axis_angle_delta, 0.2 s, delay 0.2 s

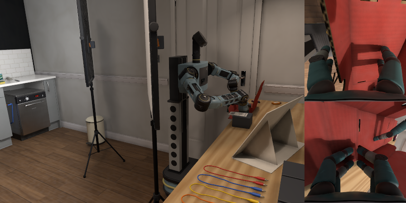R 440 -7 848, 1 67 -74, 1 74 67, 7, tips 19 -12 131, 19 12 131, -19 11 131, -19 -11 131. L 350 133 822, 18 -1 -98, 98 -2 18, 112, tips 19 66 131, 19 -66 131, -19 -66 131, -19 66 131. Base. Camera 742 -1769 1392, -52 82 -25, 85 53 -4

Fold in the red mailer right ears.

right position: -1.0 4.6 -0.1; rotation: 0.34 0.69 0.64 0.4; gripper: 0.8; thumb: 0.0 0.1 0.0; index: 0.0 0.0 0.0; middle: 0.0 0.0 0.0; ring: 0.0 0.0 0.1
left position: 0.0 0.1 -0.7; rotation: 0.02 1.00 -0.07 2.4; gripper: 10.1; thumb: -0.1 -0.5 0.2; index: 0.0 0.0 -0.1; middle: 0.0 0.0 0.0; ring: 0.0 -0.8 0.2
base: 0.0 0.0 0.0
